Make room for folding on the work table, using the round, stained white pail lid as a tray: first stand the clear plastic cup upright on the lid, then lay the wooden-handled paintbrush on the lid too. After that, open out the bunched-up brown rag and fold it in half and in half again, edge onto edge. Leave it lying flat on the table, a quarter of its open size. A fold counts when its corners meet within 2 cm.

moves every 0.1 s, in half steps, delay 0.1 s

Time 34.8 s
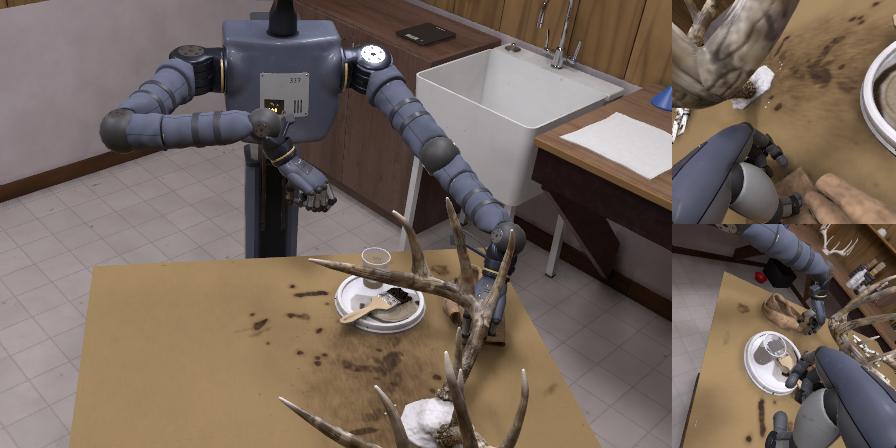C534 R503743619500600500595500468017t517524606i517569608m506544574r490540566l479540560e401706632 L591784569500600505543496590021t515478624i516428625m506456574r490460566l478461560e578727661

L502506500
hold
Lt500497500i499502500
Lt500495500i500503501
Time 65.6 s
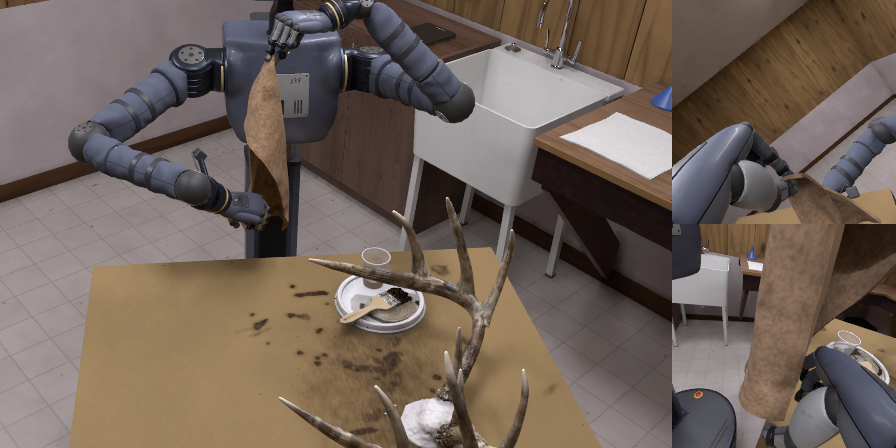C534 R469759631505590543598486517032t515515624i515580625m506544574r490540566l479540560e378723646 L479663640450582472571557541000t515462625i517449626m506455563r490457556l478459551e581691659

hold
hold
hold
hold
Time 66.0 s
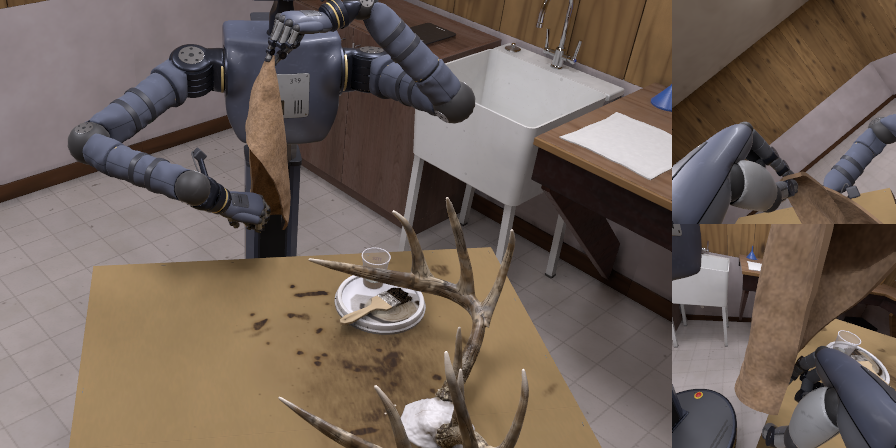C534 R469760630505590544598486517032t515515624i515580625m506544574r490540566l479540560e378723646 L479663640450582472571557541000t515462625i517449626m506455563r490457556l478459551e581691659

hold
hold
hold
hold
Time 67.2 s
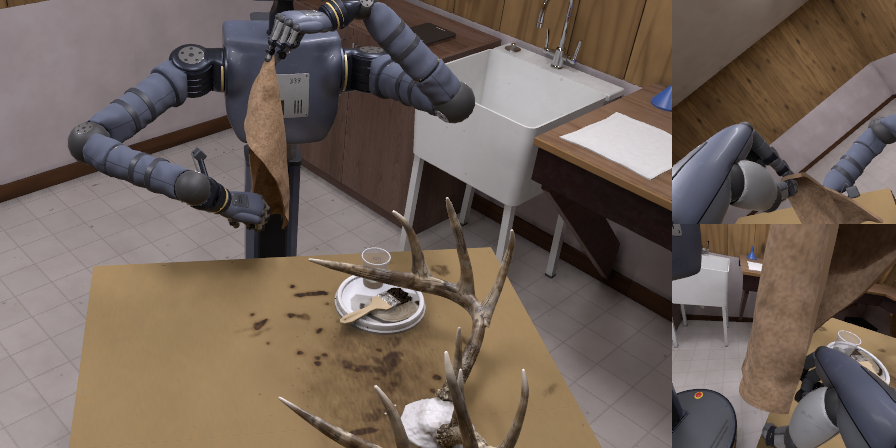C534 R469759631505590544598486517032t515515624i515580625m506544574r490540566l479540560e378723646 L479663640450582472571557541000t515462625i517449626m506455563r490457556l478459551e581691659

hold
hold
hold
hold
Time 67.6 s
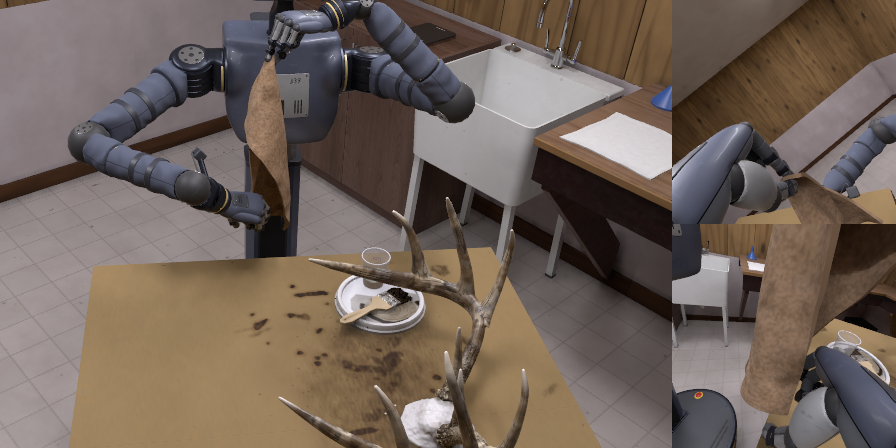C534 R469759631505590544598486517032t515515624i515580625m506544574r490540566l479540560e378723646 L479663640450582472571557541000t515462625i517449626m506455563r490457556l478459551e581691659

hold
hold
hold
hold
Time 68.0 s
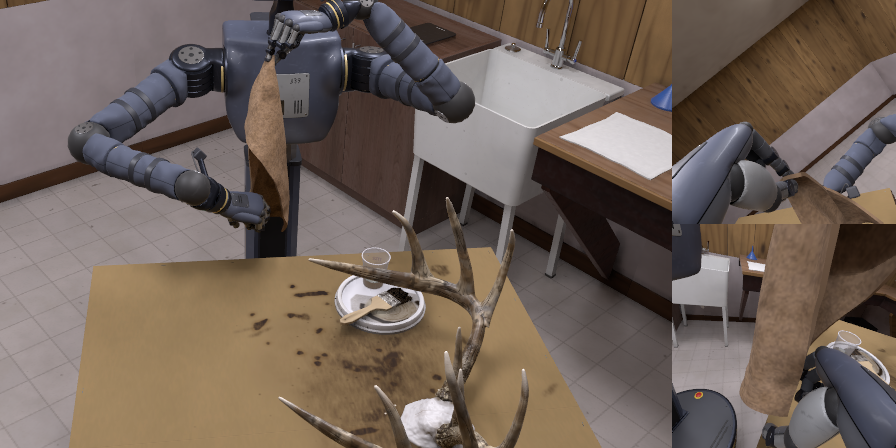C534 R469759631505590544598486517032t515515624i515580625m506544574r490540566l479540560e378723646 L479663640450582472571557541000t515462625i517449626m506455563r490457556l478459551e581691659

hold
hold
R499508506
R497516512t500504500i500496500
R498512510t500505500i500495500
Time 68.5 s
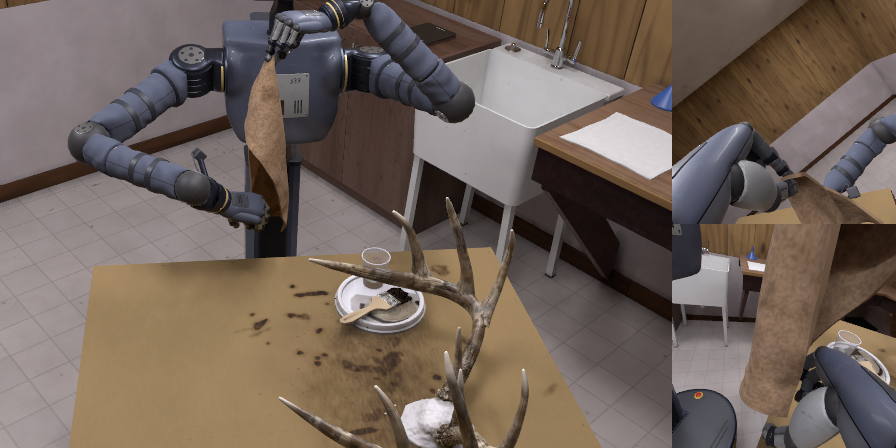C534 R469760631505590544598486517032t515515624i515580625m506544574r490540566l479540560e378723646 L479663640450582472571557541000t515462625i517449626m506455563r490457556l478459551e581691659

Ri500495500
Rt500504500i500495500
Rt500504500i500495500
Ri500495500
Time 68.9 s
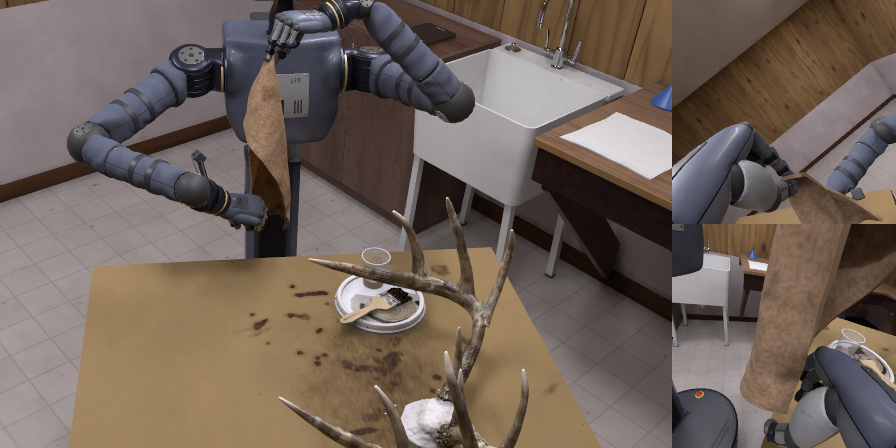C534 R469762632505590544598486517024t516520624i515574625m506544574r490540566l479540560e377723647 L479663640450582472571557541000t515462625i517449626m506455563r490457556l478459551e581691659

Rt499504500i499495500
Rt499504500i499495500
Rt500504500i500495500
Rt500504500i501494500
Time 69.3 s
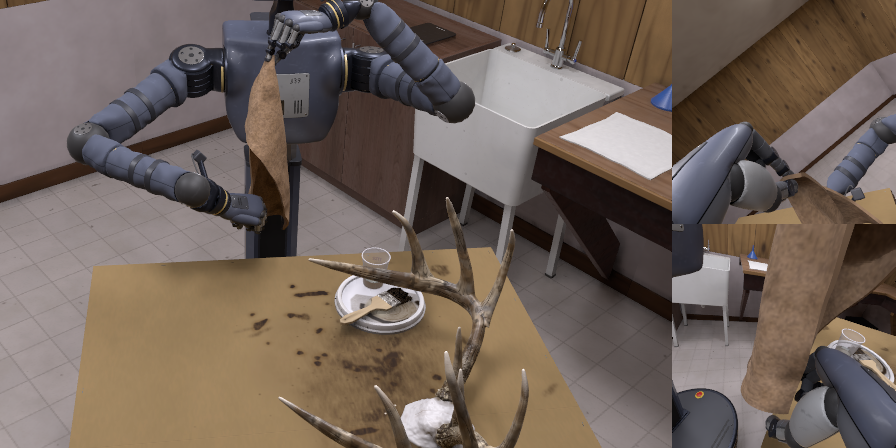C534 R469762632505590544598486517017t515524624i515568626m506544574r490540566l479540560e377724647 L479663640450582472571557541000t515462625i517449626m506455563r490457556l478459551e581691659

Rt500504500i501494500
Rt500504500i500494500
Rt500505500i500494500
Rt500504500i501494500
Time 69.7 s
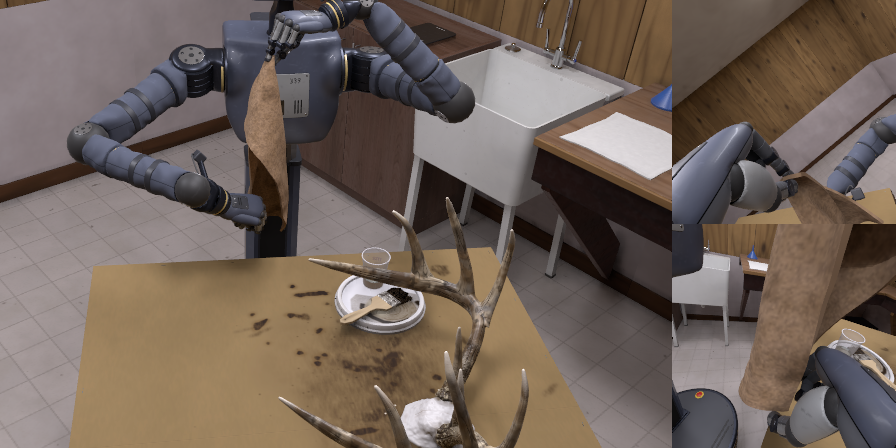C534 R469762632505590544598486517010t515528624i516562626m506544574r490540566l479540560e377724647 L479663640450582472571557541000t515462625i517449626m506455563r490457556l478459551e581691659

Rt500505500i501494500
Rt500505500i501494500
Rt500505500i501494499
Rt500505500i501494499
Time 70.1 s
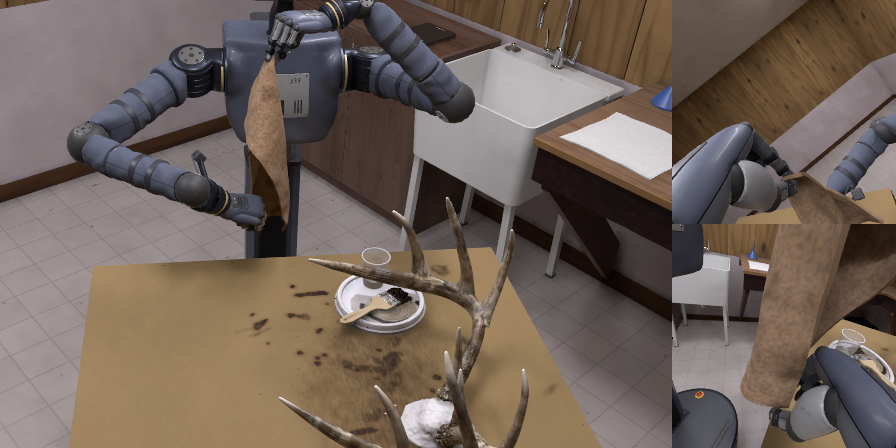C534 R469762632505590544598486517000t515534624i516555626m506544574r490540566l479540560e377724647 L479663640450582472571557541000t515462625i517449626m506455563r490457556l478459551e581691659

Rt500505500i501494498
Rt499506500
Rt499507499
Rt500507498
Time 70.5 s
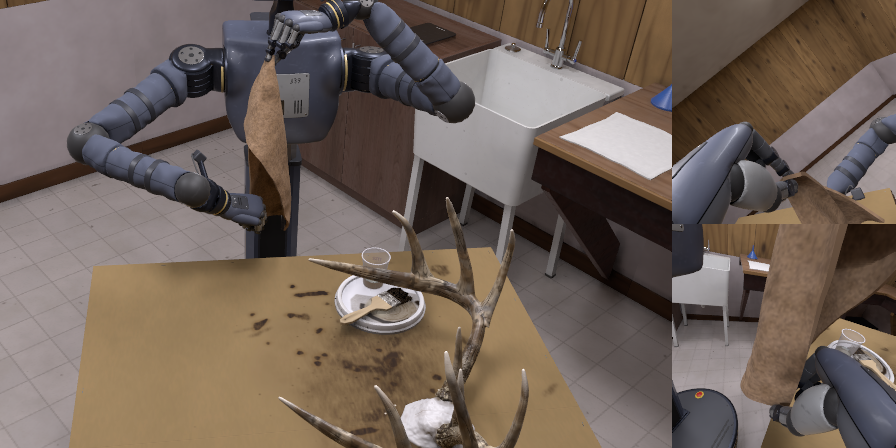C534 R469762632505590544598486517000t515537625i517552626m506544574r490540566l479540560e377724647 L479663640450582472571557541000t515462625i517449626m506455563r490457556l478459551e581691659

Rt501513495i502487495m500500498r500501498l500500498
Rt502519492i503481492m500500497r500500497
Rt502520492i503480492m500500497l500500497
Rm500500497r500500497
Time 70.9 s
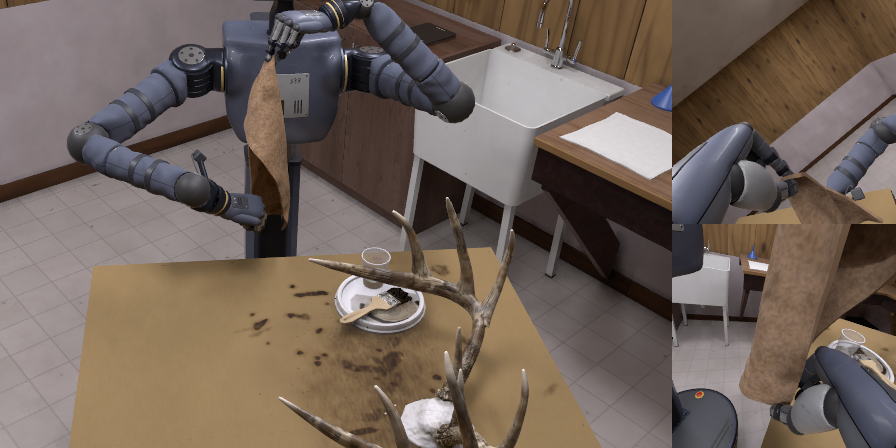C534 R469762632505590544598486517000t515538625i517552626m506544573r490540565l479540559e377723647 L479663640450582472571557541000t515462625i517449626m506455563r490457556l478459551e581691659

Rm500500497r500500497l501501498
Rt502521492m500500497r500500497l501501498
Rm500500497r500500497l501501498
Rm500500497l500500498
Rm500500497r500501497l500500498
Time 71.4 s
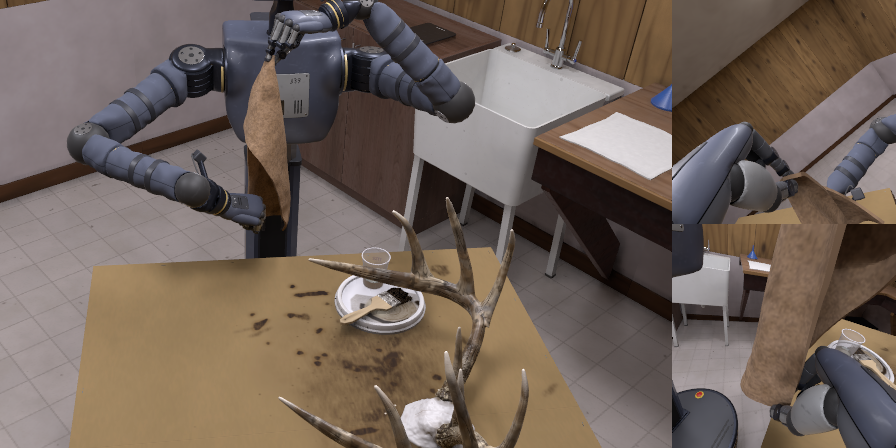C534 R469762632505590544598486517000t515537625i517550625m506544568r490540560l479541555e377723647 L479663640450582472571557541000t515462625i517449626m506455563r490457556l478459551e581691659

Rm500500497l500500498
R502500502l500500498
Rm500501498r499501499l500501498
hold
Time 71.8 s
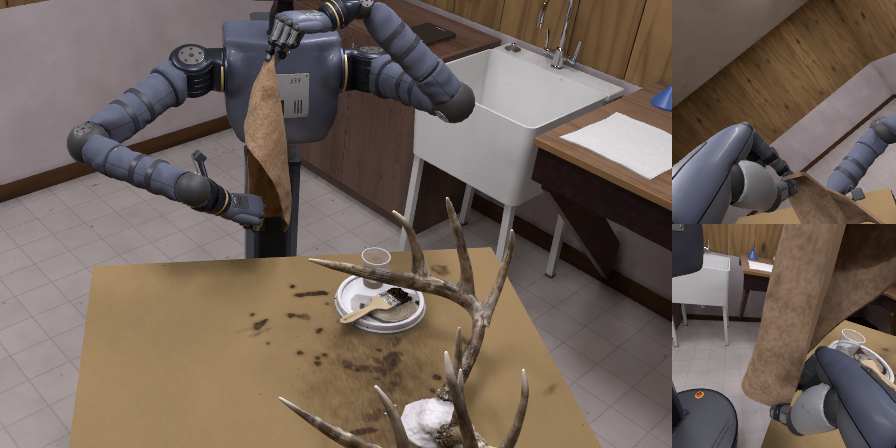C534 R469762632505590544598486517000t515537625i517550625m506544564r490541557l479541552e377724647 L479663640450582472571557541000t515462625i517449626m506455563r490457556l478459551e581691659

Rr499501499l500501499
Rr500501499
Rr500502499
hold
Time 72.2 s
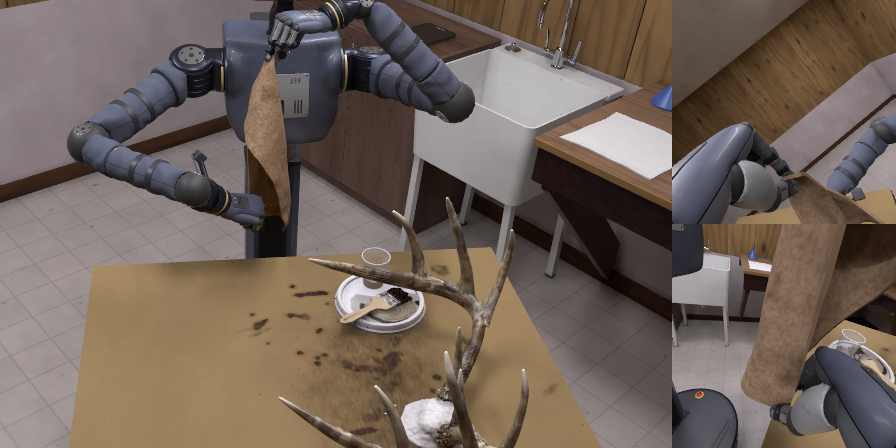C534 R469762632505590544598486517000t515537625i517550625m506545563r490542556l478542551e377724647 L479663640450582472571557541000t515462625i517449626m506455563r490457556l478459551e581691659

hold
hold
hold
hold
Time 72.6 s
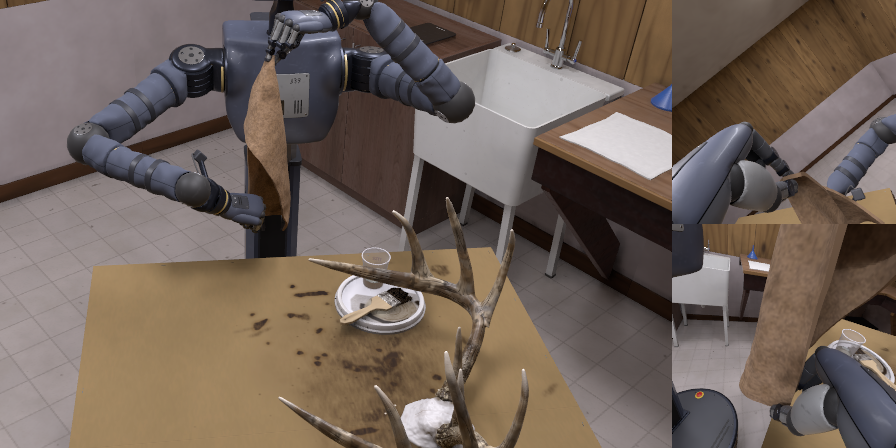C534 R469762632505590544598486517000t515537625i517550625m506545563r490543556l478542551e377724647 L479663640450582472571557541000t515462625i517449626m506455563r490457556l478459551e581691659

hold
hold
R462482494495512497500 L504506499500496500500
R425466488490524492500 L509512496500490500500
R406460488488528491500 L509512498500488500500
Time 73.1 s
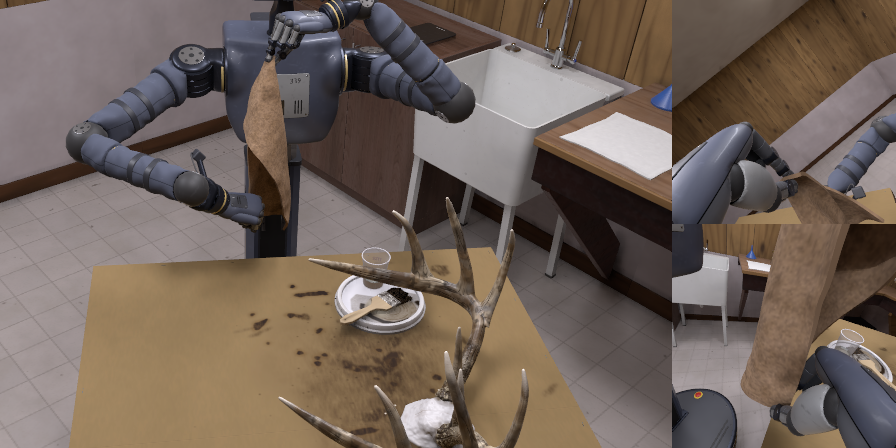C534 R466760632507590542598486514000t515537625i517550625m506545563r490543556l478542551e374723649 L480663640450582471571557542000t515462625i517449626m506455563r490457556l478459551e581691660

R408460490488526491500 L506512499498490500500e518498512
R415462487488526491500 L511518494498490500500e516500512
R421464485490528492500 L516522491500488498500
R426466482489528494500 L517528487502486498500
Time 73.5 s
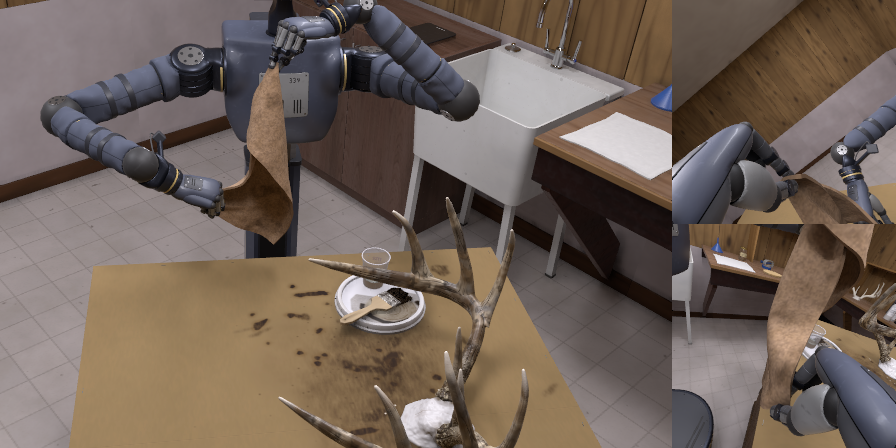C534 R447752628522593530598479495000t515537625i517550625m506545563r490543556l478542551e357716667 L482667639453582467567558547000t515462625i517449626m506455563r490457556l478459551e584691662

R426468482487530495500 L515532487502484498500
R425466477487532495500 L513538487502482498500
R427466476487532495500 L516544485502480498500
R434470473487532495500 L518552482503480497500
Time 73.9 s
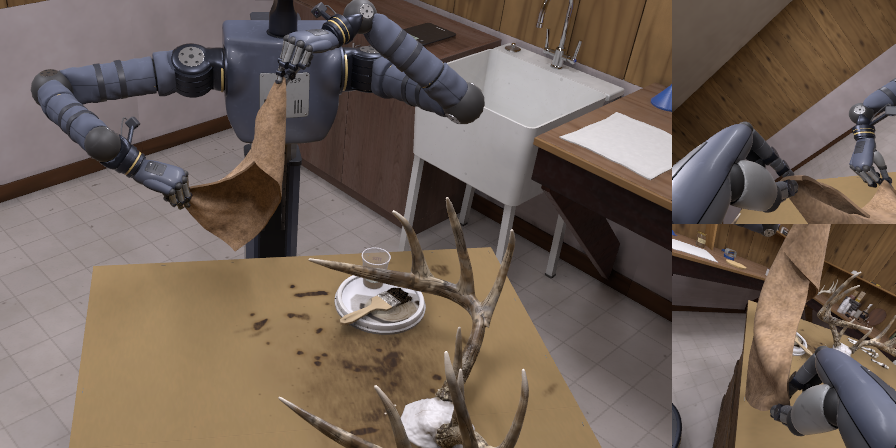C534 R431744623531594515593473475000t515537625i517550625m506545563r490543556l478542551e348708684 L485674636458583463561556556000t515462625i517449626m506455563r490457556l478459551e587693664

R440472475485532495500 L521558478503480497500
R444474475485532495500 L519562478503478497500
R450476477487530495500 L517564479503478497500
R456478476489526495500 L514566481503478497500
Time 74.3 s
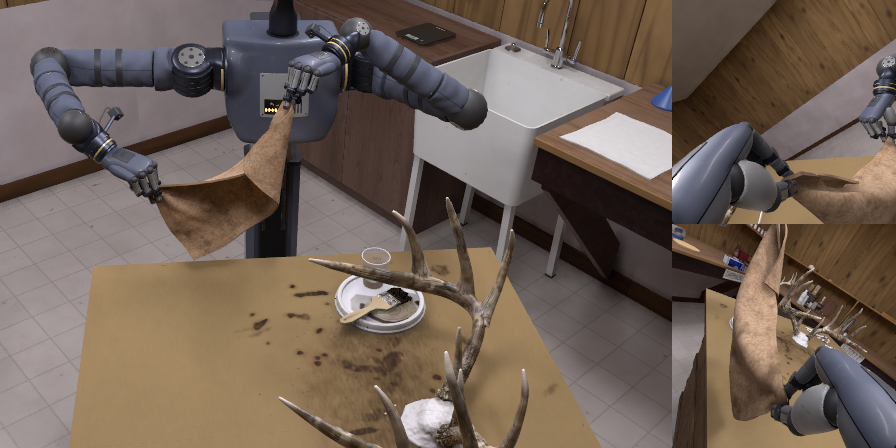C534 R419739618536593498585467459000t514537625i517551625m506545563r490543556l478542551e345700698 L489685631465584459554554565000t515462625i517449626m506455563r490457556l478459551e590698665

R462478475489522495500e496496530 L513568480503478497500
R469478475488520497500e500496520 L511574480503476497500
R473480474488520497500e500492516 L511580478504476499500
R477484476488518497500e499498516 L511586478504476499500
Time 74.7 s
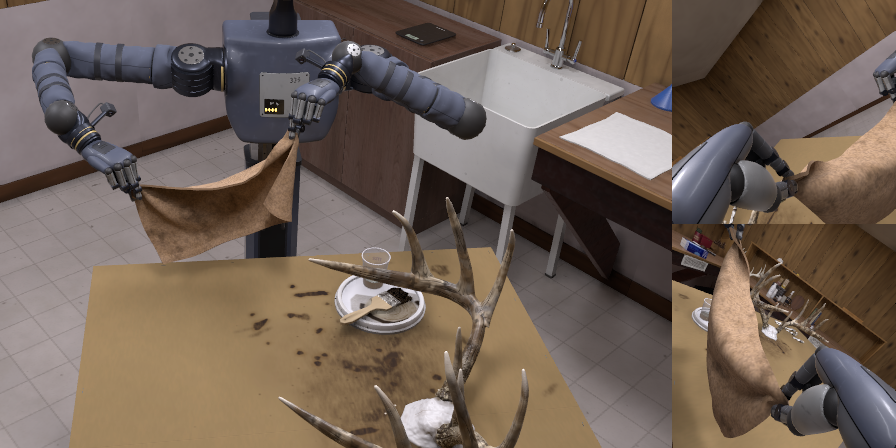C534 R409733611537591481573459446000t514538625i517551625m506545563r490543556l478542551e344698705 L493702626475586455542551575000t515462625i517449626m506455563r490457556l478459551e590705665

R480482477488518497500e499500514 L511588476505476497500
R482482478489518495500e499496512 L511588478505478497500
R484484480491518496500e499496512 L511584480503478497500
R490488488494512499500e501494506 L507552487500486498500
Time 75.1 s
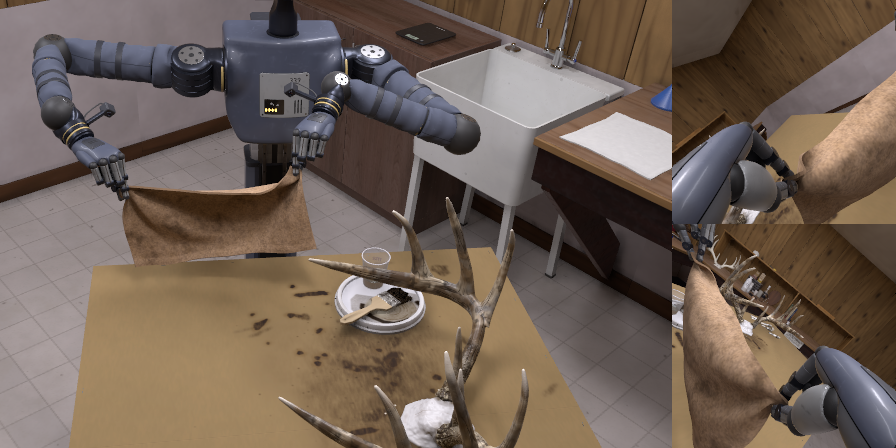C534 R405729606536588470565453441000t514538625i517551625m506545563r490543556l478542551e344697708 L495719622483588455530548582000t515462625i517449626m506455563r490457556l478459551e588715664

hold
R500500500
L500498500
hold
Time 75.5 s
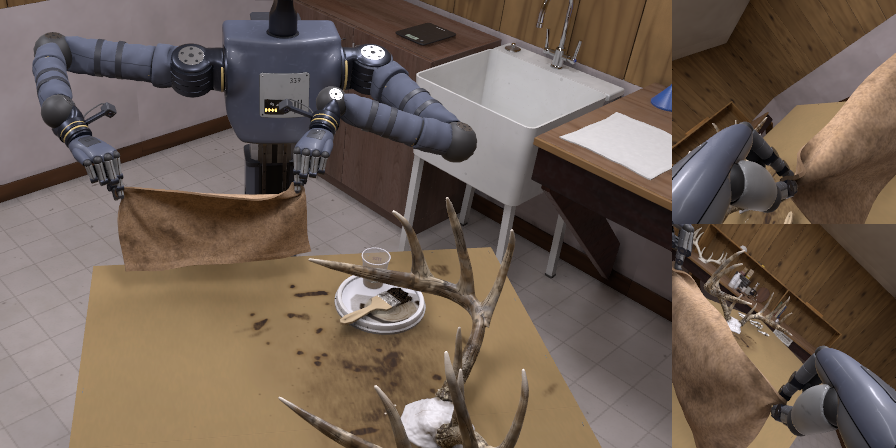C534 R403728604535587465561450438000t514538625i517551625m506545563r490543556l478542551e344696709 L497728619488588454524547585000t515462625i517449626m506455563r490457556l478459551e587719664

L500500500
hold
hold
hold
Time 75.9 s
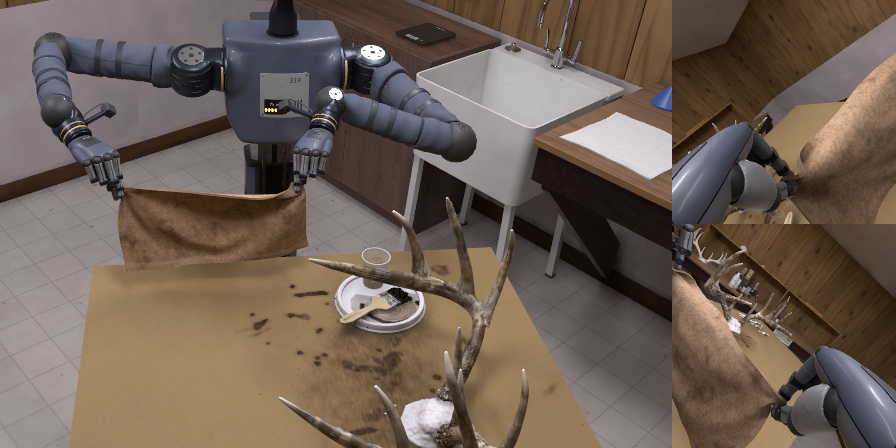C534 R403728604535587465561450438000t514538625i517551625m506545563r490543556l478542551e344696709 L496728619488588454524547585000t515462625i517449626m506455563r490457556l478459551e587719664

hold
hold
hold
hold
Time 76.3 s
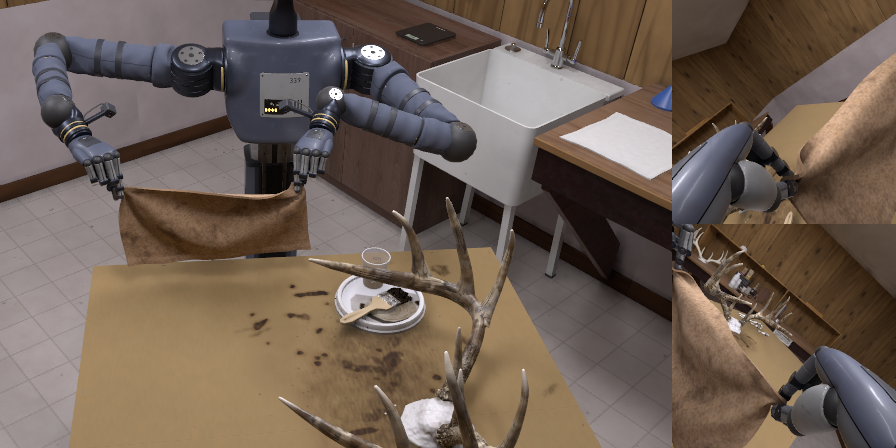C534 R403728604535587465561450438000t514538625i517551625m506545563r490543556l478542551e344696709 L496728619488588454524547585000t515462625i517449626m506455563r490457556l478459551e587719664

hold
hold
R500504498 L500506498502500500500
R503532488505506505500 L503534488509498498500
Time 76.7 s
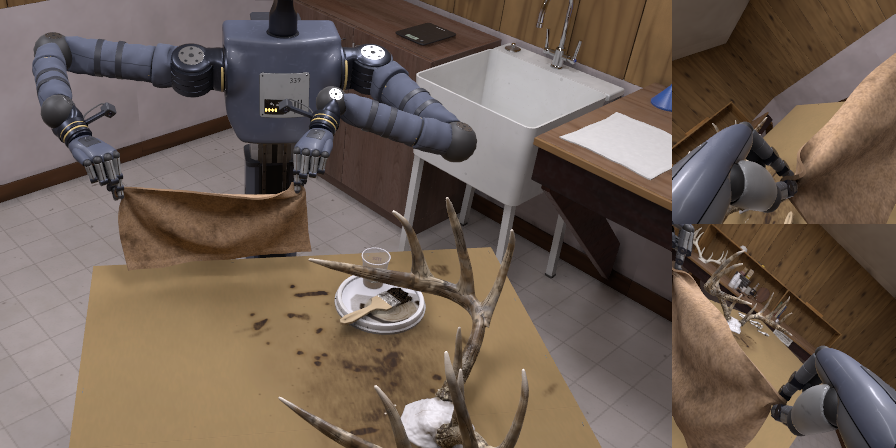C534 R403728604535587465561450438000t514538625i517551625m506545563r490543556l478542551e344696709 L496728619488588454524547585000t515462625i517449626m506455563r490457556l478459551e587719664

R503564476512510511500 L503562476513498497500
R503576466517512514500 L505576466515498497500e498528508
R505576458517514514500 L507578459515496495500e497522503
R508572453515514514500 L508574453517496496500
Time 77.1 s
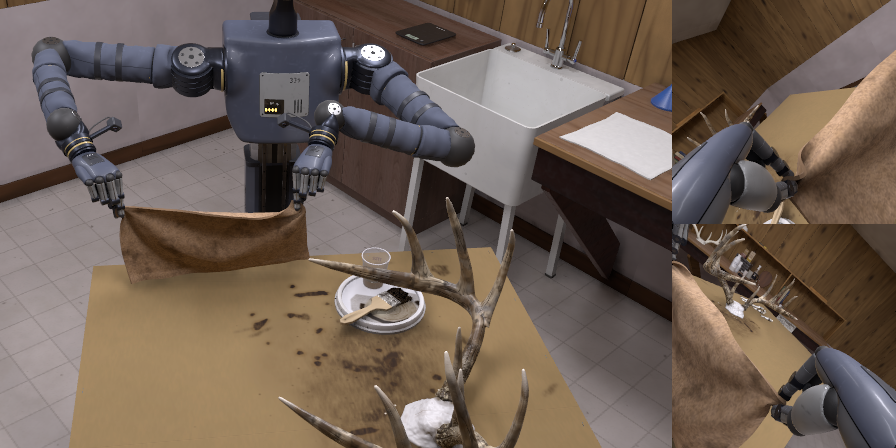C534 R403737600529590468560457432000t514538625i517550625m506545563r490543556l478542551e344698702 L497737616490591461524541588000t515462625i517449626m506455563r490457556l478459551e587723665

R509568449515514514500 L508570446519498496500
R511568443515514514500i503482492 L509566442519498496500
R511566439516514512500 L509566441519496496500
R511564439514512511500 L509566439517496496500
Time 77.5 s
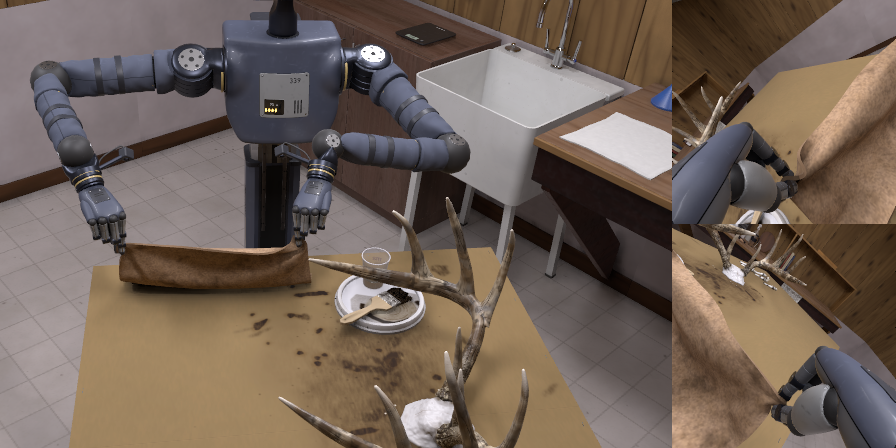C534 R404755588515597480555474421000t513538625i517550625m506545563r490543556l478542551e347708687 L499755604494597475522525594000t515463625i517449626m506455563r490457556l478459551e584727665

R511560439512508511500 L512562437515498495500e475504484
R512558437512504511500 L512556437515500497500e473502484
R512554437510500508500 L512552435513500499500e469504483
R513548439510500508500 L512548437511500498500
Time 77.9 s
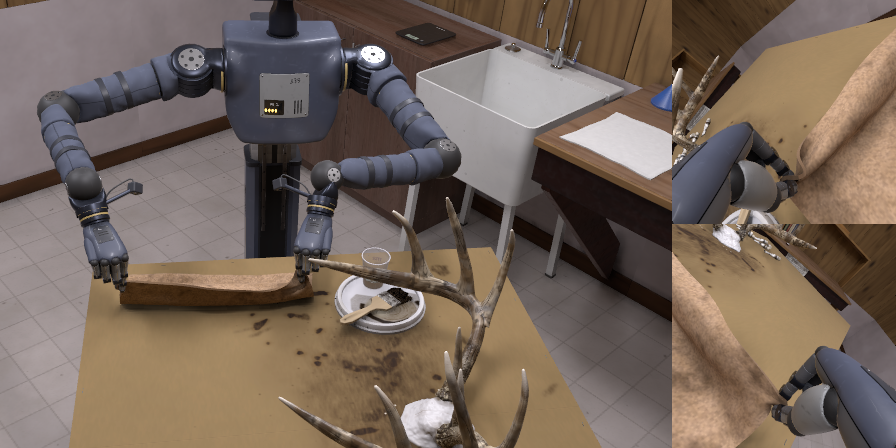C534 R407769575507599490552487415000t513538625i517550625m506545563r490543556l478542551e355719671 L501769591498599488521512597000t515463625i517449626m506455563r490457556l478459551e578729661

R511538439508500508500 L509538439511500498500
R511530439507500506500 L510528437509500498500
R512524437505500503500 L510522435507500497500
R512518437503500505500 L512518437504500499500
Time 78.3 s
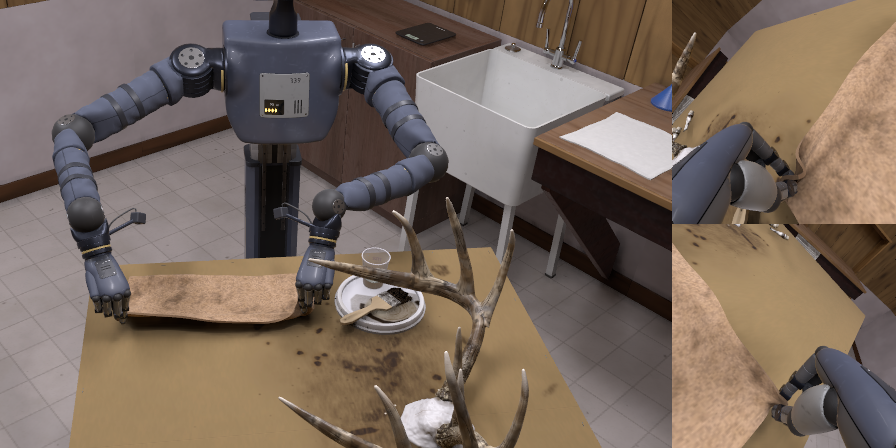C534 R409778562502600497552496415000t513538625i517550625m506545563r490543556l478542551e367725657 L504779578499600497522503598000t515463625i517449626m506455563r490457556l478459551e570729657

R511514443503500505500 L511514443504500499500
R505508466 L506506464
R500502490
hold
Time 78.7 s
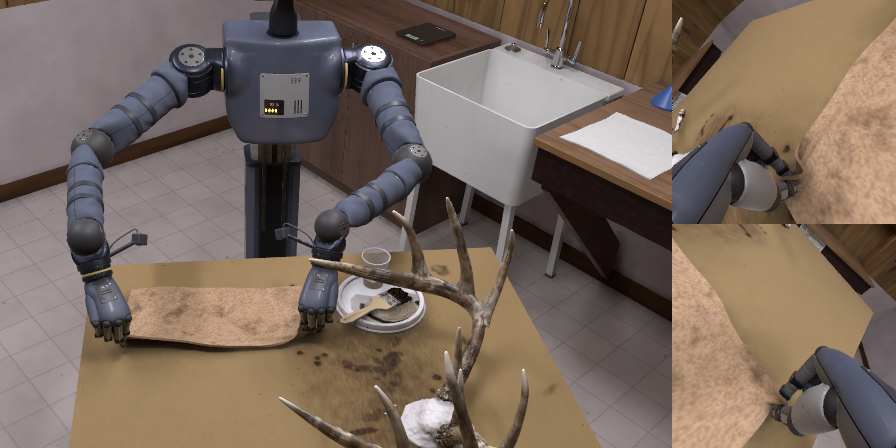C534 R411782551500600501553500415000t513538625i517550625m506545563r490543556l478542551e379727647 L505782567500600501522499598000t515463625i517449626m506455563r490457556l478459551e561729653

R500496502
hold
hold
L500502498
